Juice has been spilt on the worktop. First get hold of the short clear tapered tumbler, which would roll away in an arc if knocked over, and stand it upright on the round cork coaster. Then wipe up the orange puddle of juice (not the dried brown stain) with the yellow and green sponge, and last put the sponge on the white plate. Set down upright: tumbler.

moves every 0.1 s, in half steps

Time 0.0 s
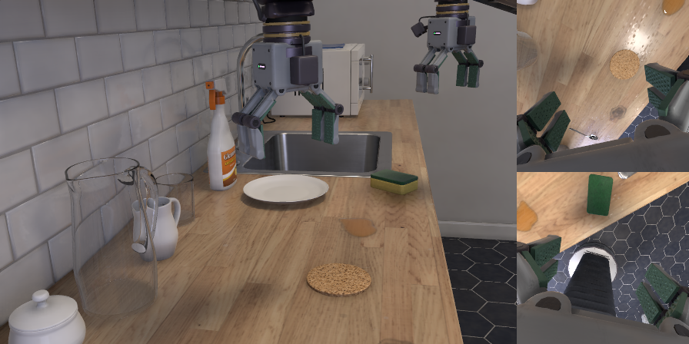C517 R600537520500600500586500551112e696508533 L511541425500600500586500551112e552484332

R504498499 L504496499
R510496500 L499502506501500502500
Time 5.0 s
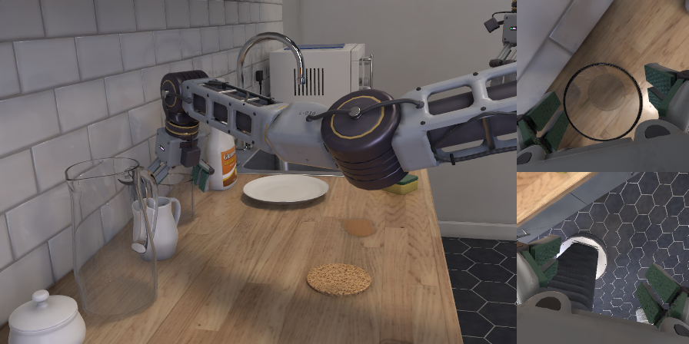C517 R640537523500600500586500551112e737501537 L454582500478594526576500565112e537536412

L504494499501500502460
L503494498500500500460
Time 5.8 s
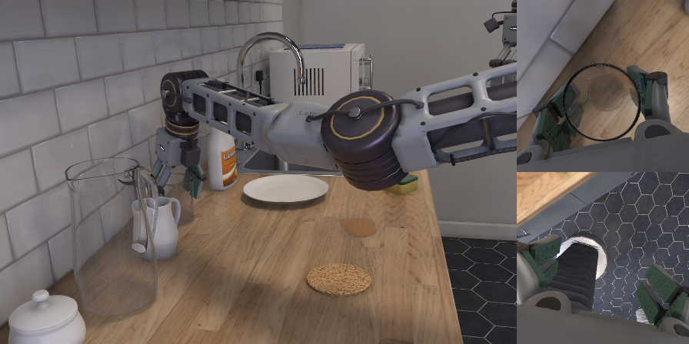C517 R640537523500600500586500551112e737501537 L454581500478594526576500565077e537537412

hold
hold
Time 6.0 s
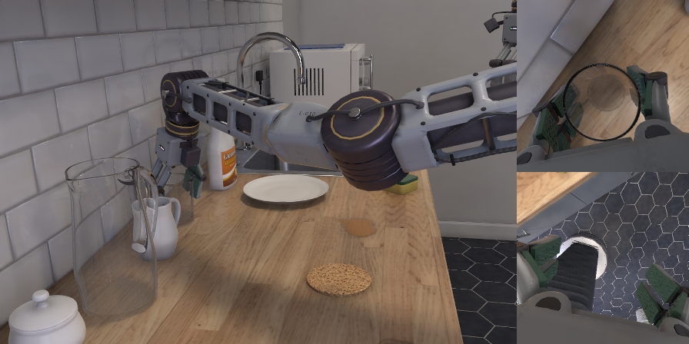C517 R640537523500600500586500551112e737501537 L454581500478594526576500565077e537537412

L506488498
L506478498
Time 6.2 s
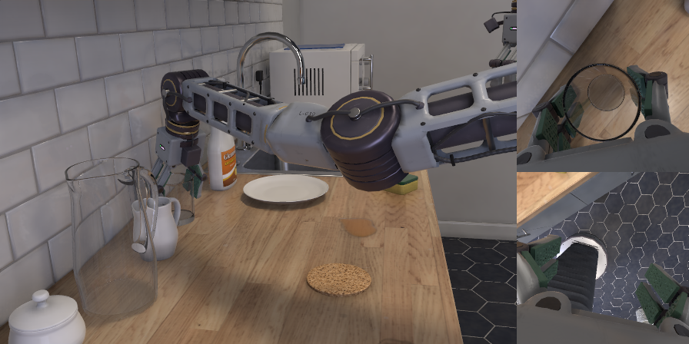C517 R640537523500600500586500551112e737501537 L454581500478594526576500565077e537537412

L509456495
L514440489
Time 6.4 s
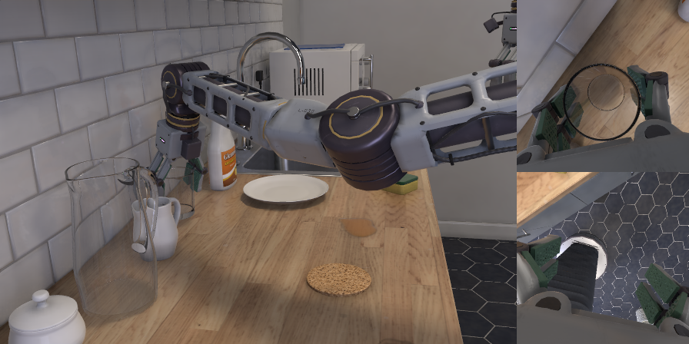C517 R640537523500600500586500551112e737501537 L455578500477594526576500565078e537536411

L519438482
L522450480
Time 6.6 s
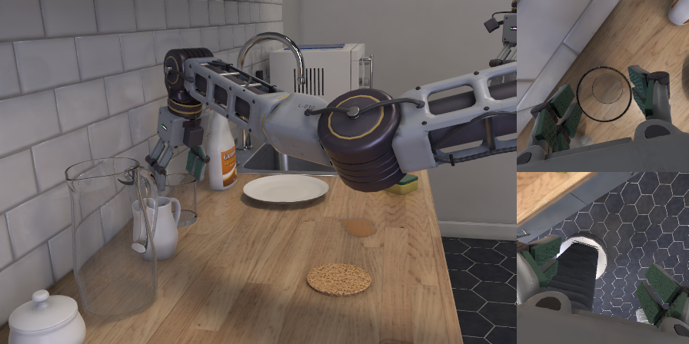C517 R640537523500600500586500551112e737501537 L457570498477594526576501565079e535535408

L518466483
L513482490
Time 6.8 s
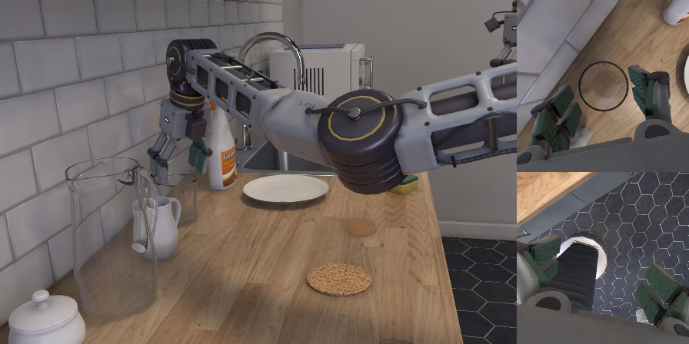C517 R640537523500600500586500551112e737501537 L458567496477594526576500565079e535535405

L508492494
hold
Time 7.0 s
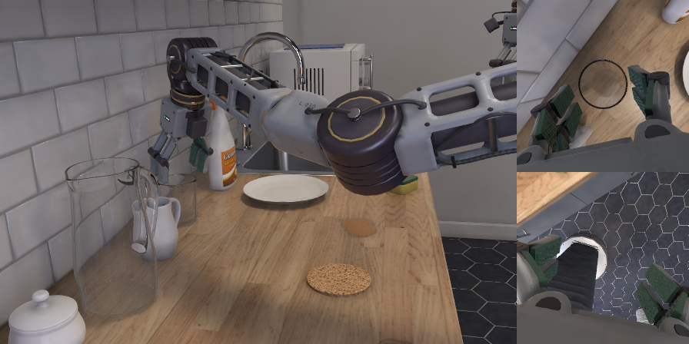C517 R640537523500600500586500551112e737501537 L459567496477594526576500565079e535535404

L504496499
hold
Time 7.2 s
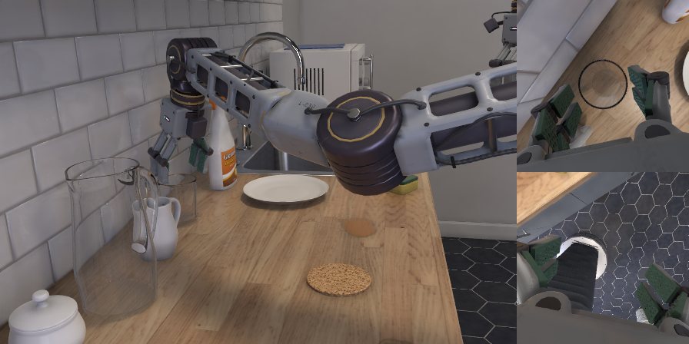C517 R640537523500600500586500551112e737501537 L459567496477594526576500565076e535535404

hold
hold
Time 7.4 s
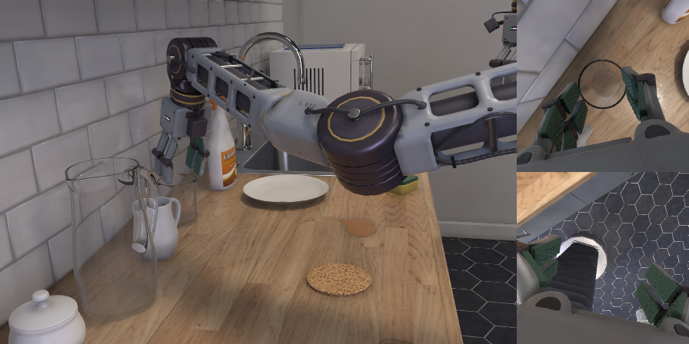C517 R640537523500600500586500551112e737501537 L459567496477594526576500565062e535535404

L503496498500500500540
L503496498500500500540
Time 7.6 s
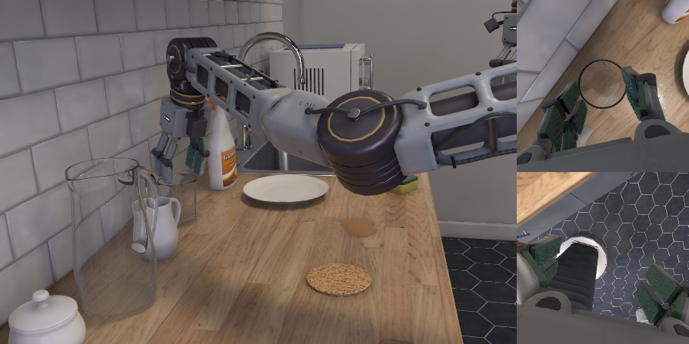C517 R640537523500600500586500551112e737501537 L459567495478594526576500565068e535535404

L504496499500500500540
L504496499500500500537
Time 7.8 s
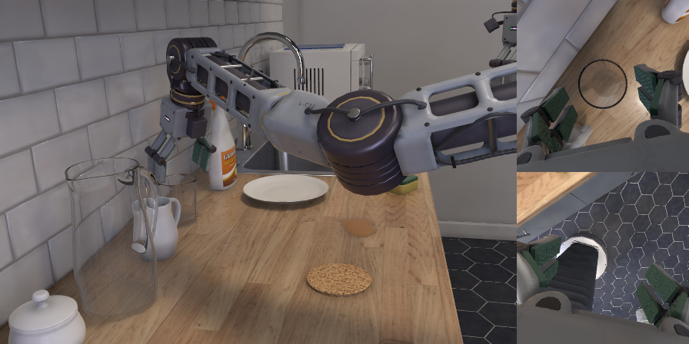C517 R640537523500600500586500551112e737501537 L459567496478594526576500565093e535535404

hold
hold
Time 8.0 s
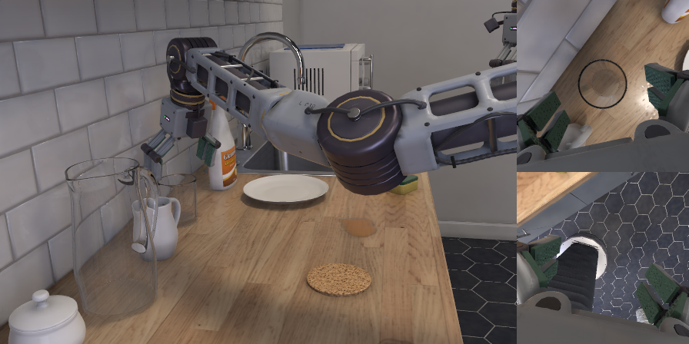C517 R640537523500600500586500551112e737501537 L459567496478594526576500565112e535535404

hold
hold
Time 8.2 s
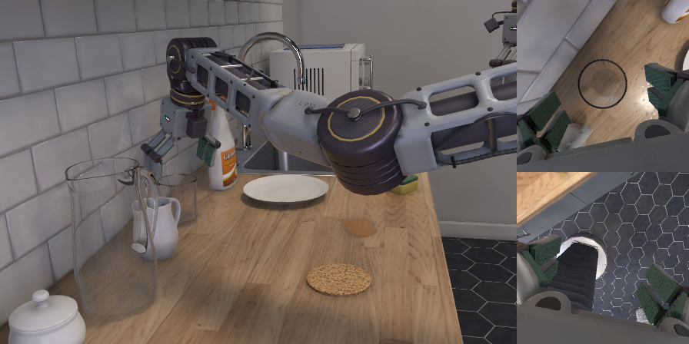C517 R640537523500600500586500551112e737501537 L459567496478594526576500565112e535535404

L502500499
L500508500
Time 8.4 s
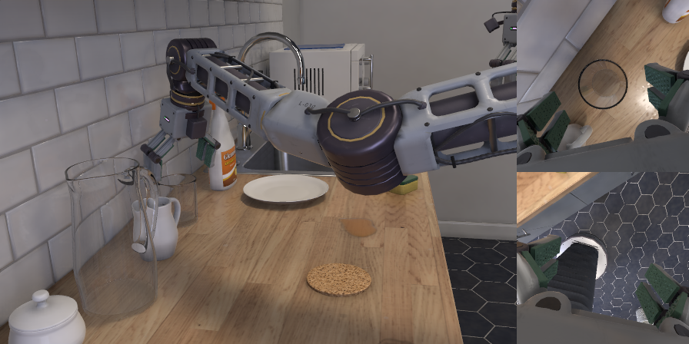C517 R640537523500600500586500551112e737501537 L459567496478594526576500565112e535535405

L498520504
L495536507
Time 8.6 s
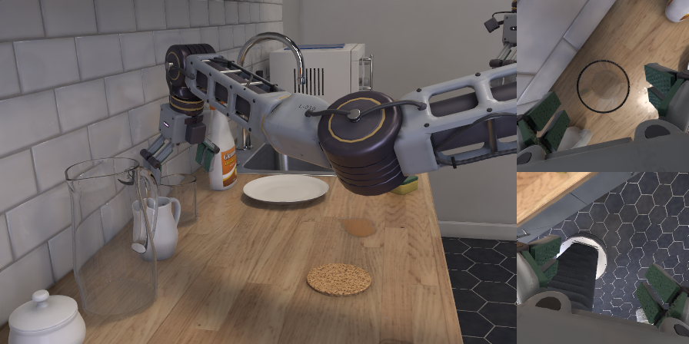C517 R640537523500600500586500551112e737501537 L458570496478594526576500565112e535536405

L495546507
L496544508
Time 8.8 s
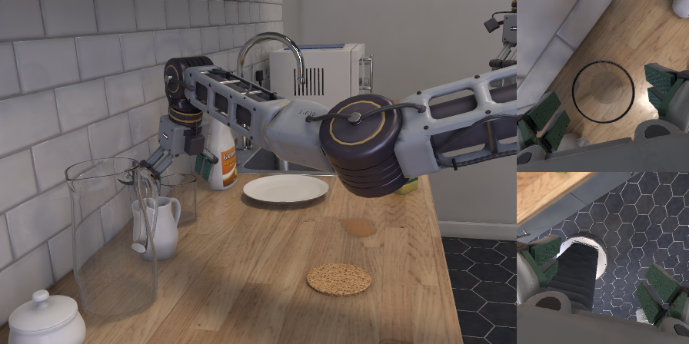C517 R640537523500600500586500551112e737501537 L457577497478594526576500565112e536537407

L495534507
L498522504
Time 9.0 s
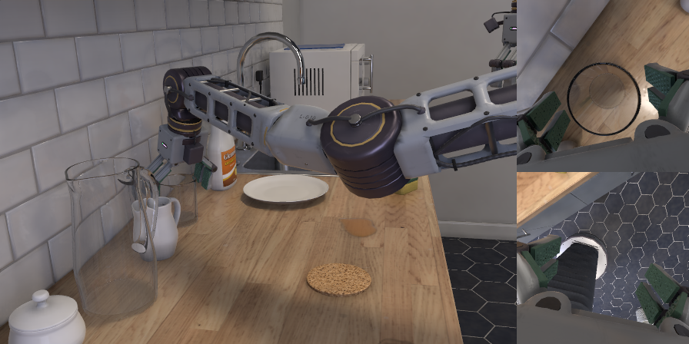C517 R640537523500600500586500551112e737501537 L456580498478594526576500565112e537538409

L501510502
hold
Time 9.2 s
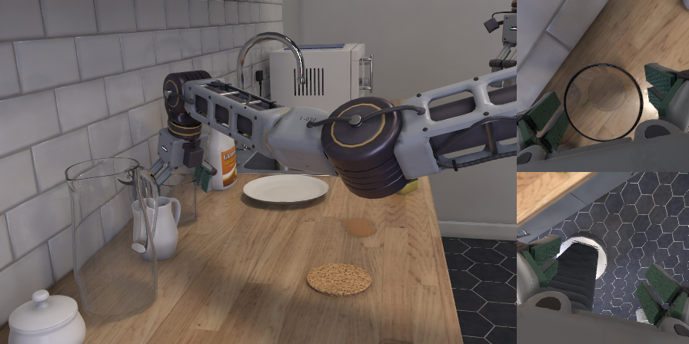C517 R640537523500600500586500551112e737501537 L456582498478594526576500565112e537538409

hold
hold
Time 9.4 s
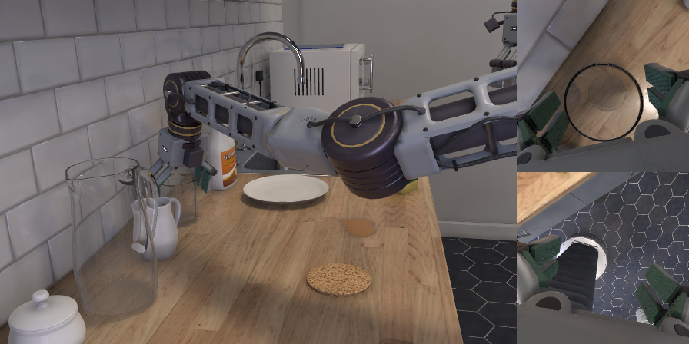C517 R640537523500600500586500551112e737501537 L456582498478594526576500565112e537538409

hold
L504496499500500500460
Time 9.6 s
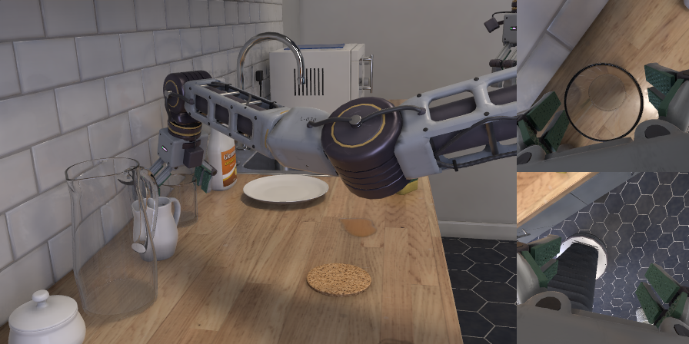C517 R640537523500600500586500551112e737501537 L456582498478594526576500565112e537538409

L504496499500500500460
L504496499500500500460
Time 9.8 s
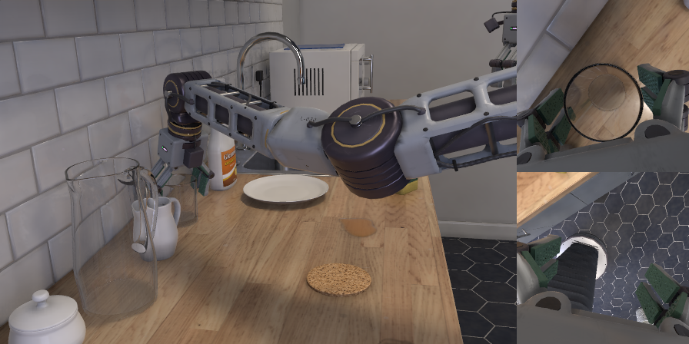C517 R640537523500600500586500551112e737501537 L456582498478594526576500565099e537538409

L503496498500500500463
hold
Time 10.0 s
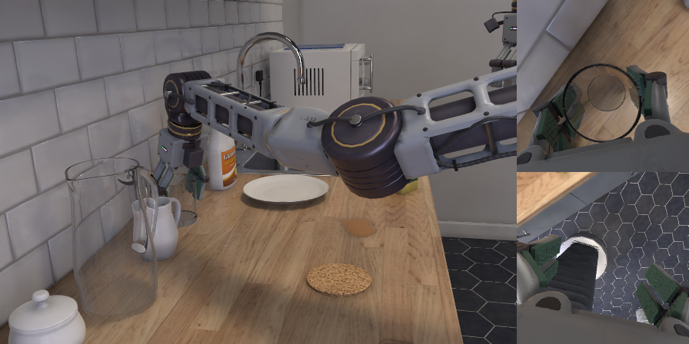C517 R640537523500600500586500551112e737501537 L456582498478594526576500565076e537538409

hold
hold
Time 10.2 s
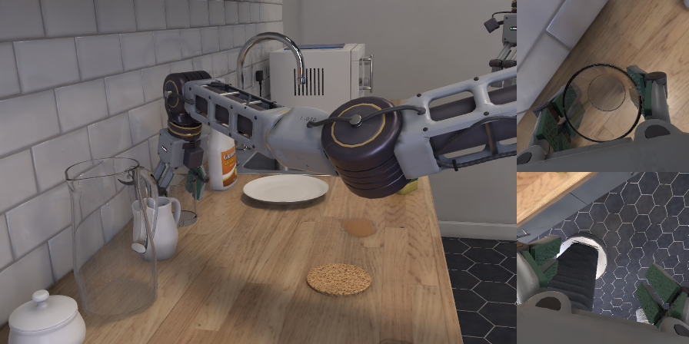C517 R640537523500600500586500551112e737501537 L456582498478594526576500565076e537538409

hold
hold
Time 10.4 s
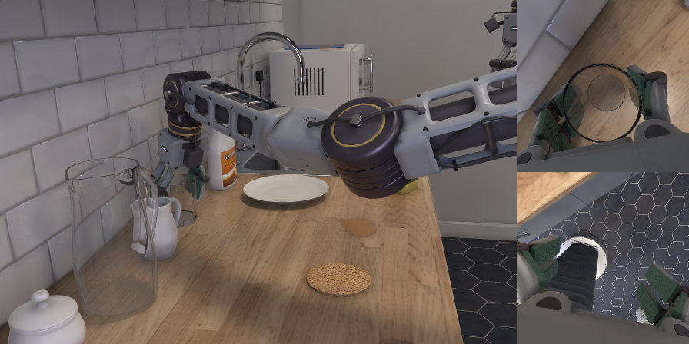C517 R640537523500600500586500551112e737501537 L456582498478594526576500565076e537538409

L504494499
L504490499
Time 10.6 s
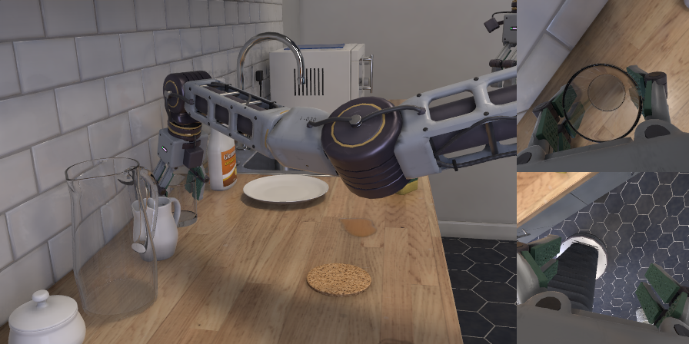C517 R640537523500600500586500551112e737501537 L456582498478594526576500565076e537538409

L506482498
L508466497501500502500
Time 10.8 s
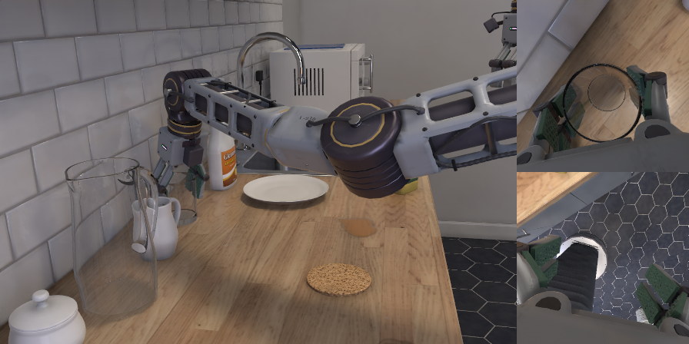C517 R640537523500600500586500551112e737501537 L456580498478594526576500565076e537538409

L511446491
L517436486
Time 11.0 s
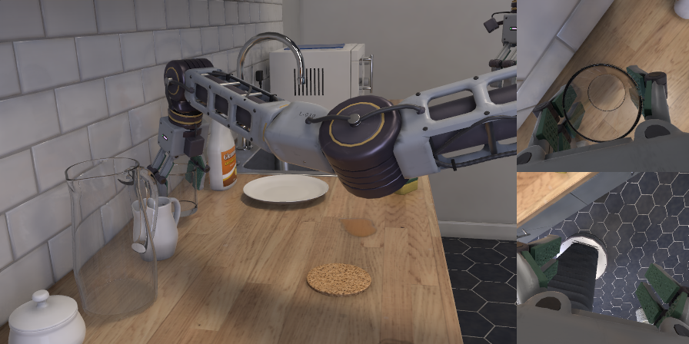C517 R640537523500600500586500551112e737501537 L457574497477594526576500565076e536538407

L522442483
L519458482
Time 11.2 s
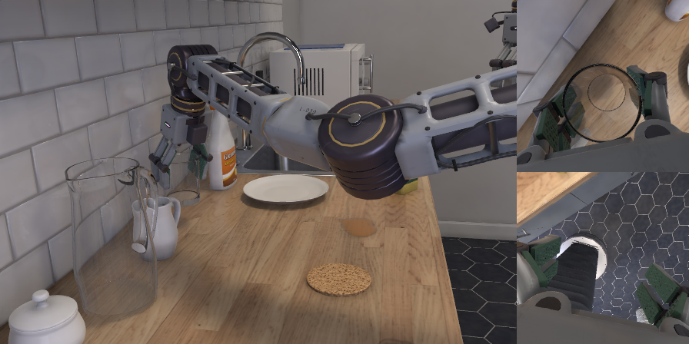C517 R640537523500600500586500551112e737501537 L459569496477594526576500565076e535537405

L516474488
L511484491
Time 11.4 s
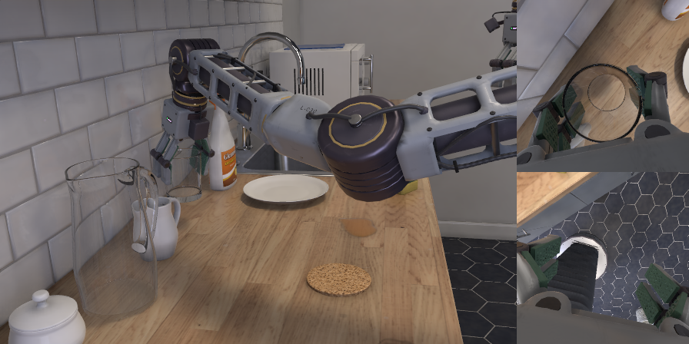C517 R640537523500600500586500551112e737501537 L460567494477594526576500565076e535537403

L508490497
hold
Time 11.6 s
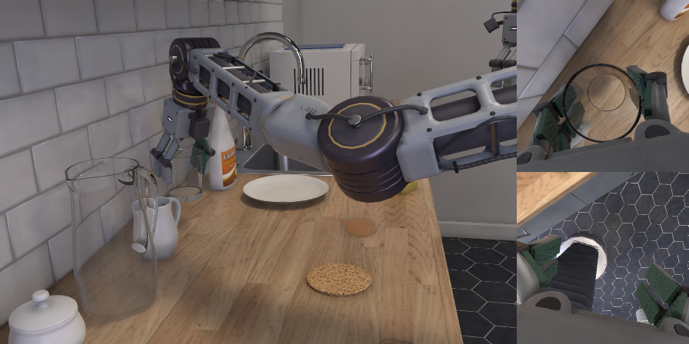C517 R640537523500600500586500551112e737501537 L460567494477594526576500565076e535537402

hold
hold
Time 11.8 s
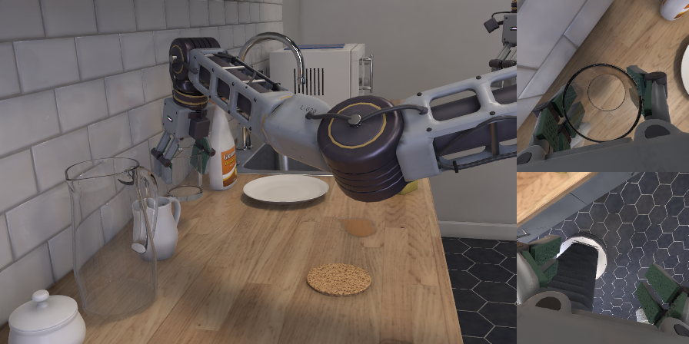C517 R640537523500600500586500551112e737501537 L460567494477594526576500565076e535537402

hold
L516490495500498500500
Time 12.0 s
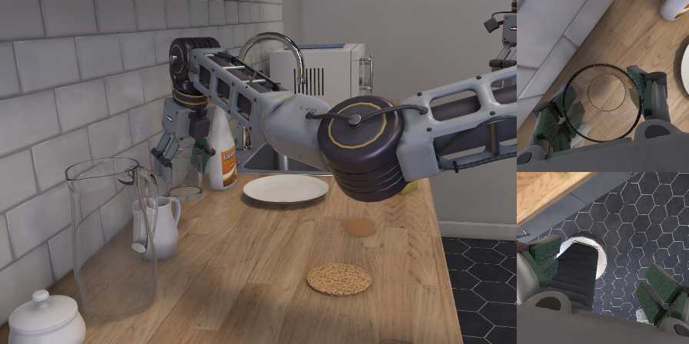C517 R640537523500600500586500551112e737501537 L460567494477594526576500565076e535537402

L531484488500494500500e496500483
L550476476500490500500
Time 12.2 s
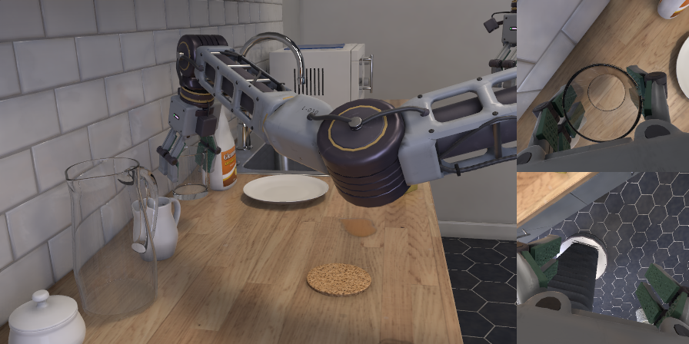C517 R640537523500600500586500551112e737501537 L464565493476594525573500568076e534537399

L567474465500488500500
L578478453500486500500
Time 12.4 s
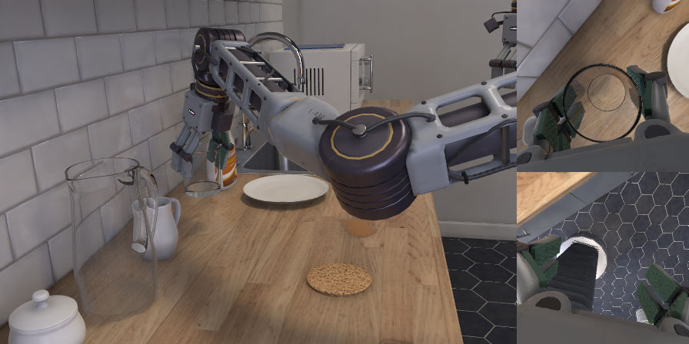C517 R640537523500600500586500551112e737501537 L472563489474594524570501571076e534539392

L580482444499486498500
L578490435500484497500
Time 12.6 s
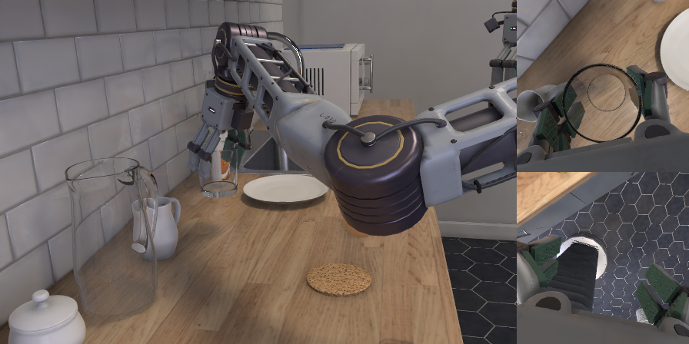C517 R640537523500600500586500551112e737501537 L481561482473594523566501575076e534540383

L576496429500482497500
L571502428499484498500
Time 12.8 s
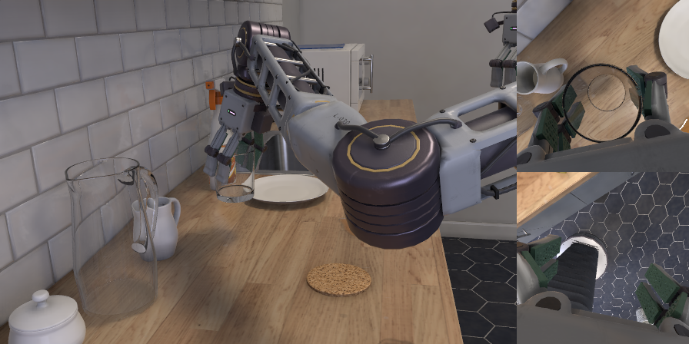C517 R640537523500600500586500551112e737501537 L489562474472594521561500580076e534538372

L562504430499486498500e504462422
L554506436498486497500
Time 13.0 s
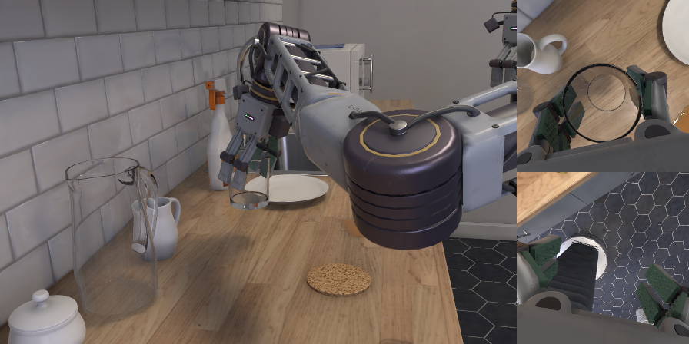C517 R640537523500600500586500551112e737501537 L495563467471594520556500583076e535534362

L544504449499490498500
L537502460499492498500
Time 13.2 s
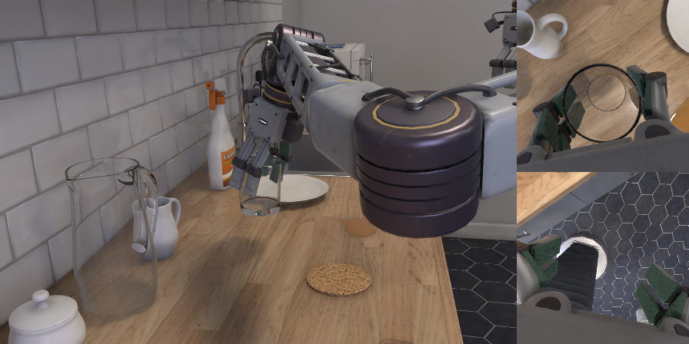C517 R640537523500600500586500551112e737501537 L499564462470594518553501584076e536528355

R503498500 L533500464500492497500
L533500464500492500500
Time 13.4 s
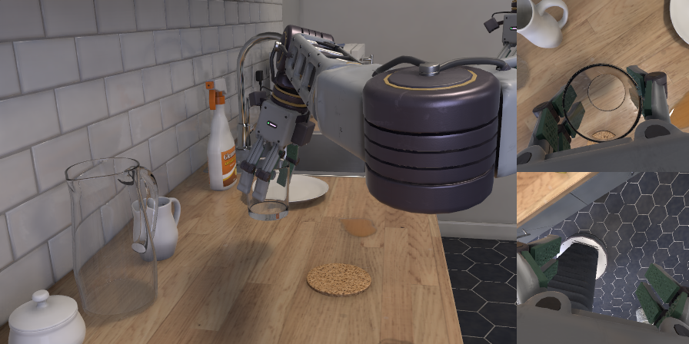C517 R640537523500600500586500551112e737501537 L502565459470594517551500586076e536521350

L531498465500492500500
L529498466500494500500e513406474
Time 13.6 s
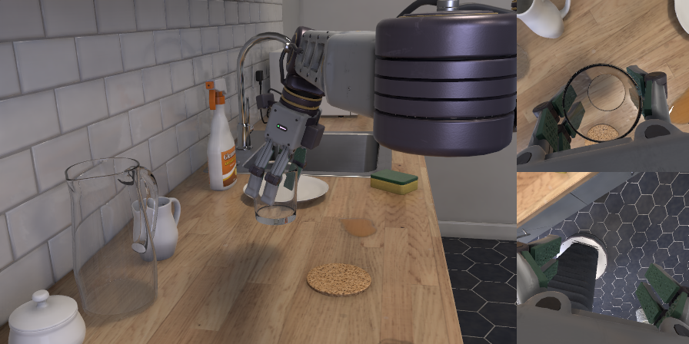C517 R640537523500600500586500551112e737501537 L505565456470594516549500587076e538510346

L529498466500494500500e515424483
L528498468500494500500e516444485
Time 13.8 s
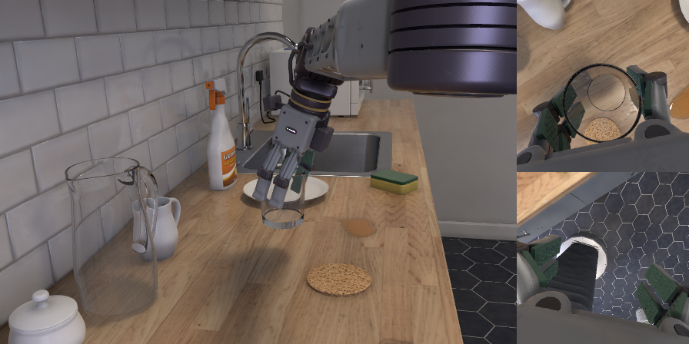C517 R640537523500600500586500551112e737501537 L509566452469594516546500589076e540499344

L528498468500494500500e516460485
L531500462500492500500e521460481
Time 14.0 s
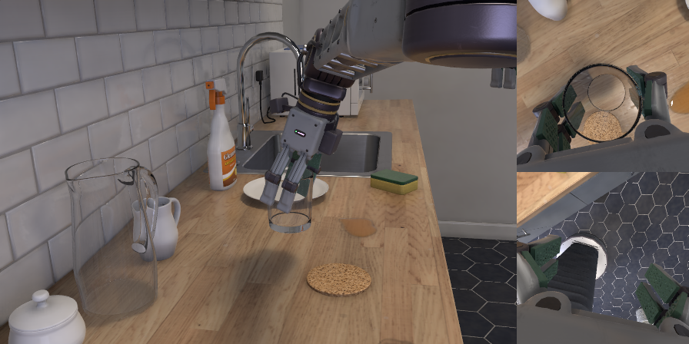C517 R640537523500600500586500551112e737501537 L511566448469594515544500590076e542493342

L544500449500490500500e531442478
L557504437499488498500
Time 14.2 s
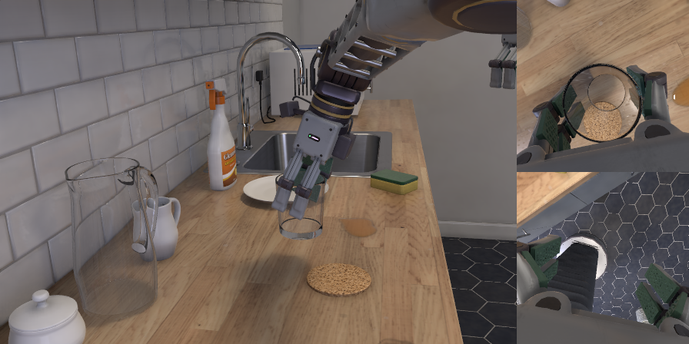C517 R639537523500600500586500551112e737501538 L516567442468594514540500592076e546486339

L560506431499490498500
L562512430499494498500
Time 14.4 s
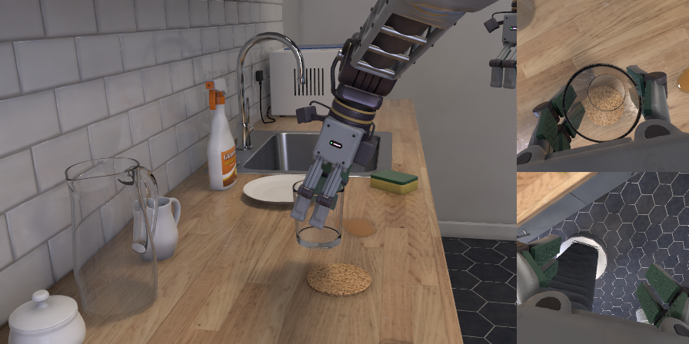C517 R640537523500600500586500551112e737501537 L523569435468594513537500593076e552478335

L550522444
L533530464
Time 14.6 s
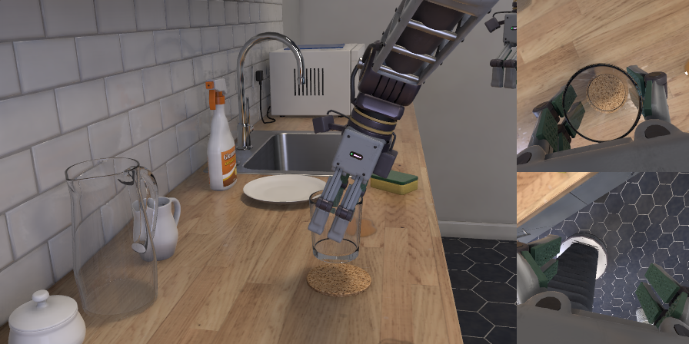C517 R640537523500600500586500551112e737501537 L528572429468594512536500593076e557472333

L515536483
L506536495500500500500
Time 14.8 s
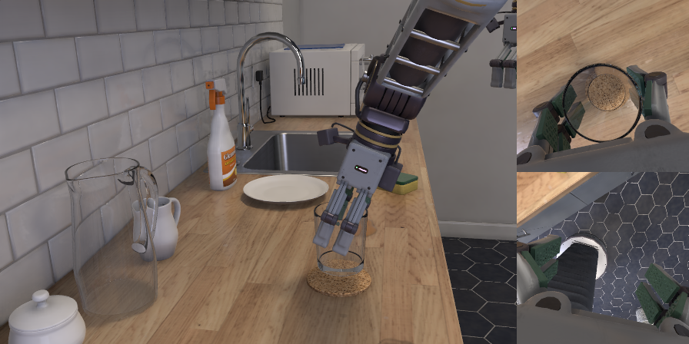C517 R640537523500600500586500551112e737501537 L529575428468594512536500593076e557472333

L503528498
L504516499
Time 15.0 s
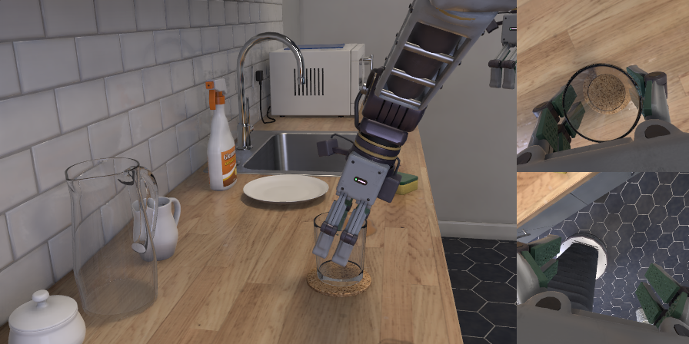C517 R639537523500600500586500551112e737501538 L528580428468594512536500593076e555474334

L504504499
L504498499
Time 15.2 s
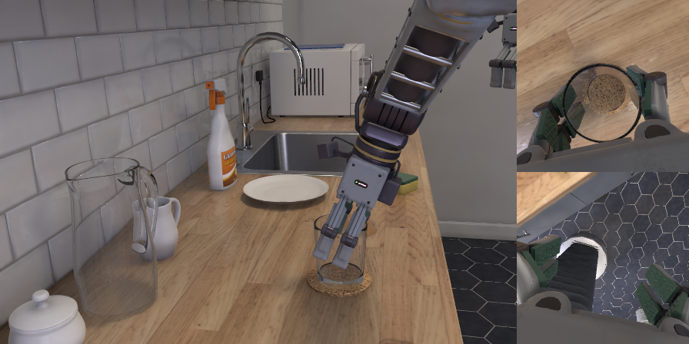C517 R640537523500600500586500551112e737501538 L529580428468594512536500593076e554474334

hold
hold
